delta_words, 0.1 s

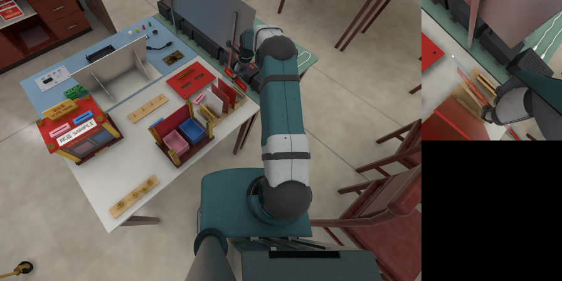R 124 753 682, -45 80 -40, 59 60 54, 0, tips 20 47 120, 21 40 68, 6 41 64. Base. Head 0 66. Camera 1717, 0 91 41, 100 0 0

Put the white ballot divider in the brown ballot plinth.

R up 13t501517492i500497500m500499499 B500500500
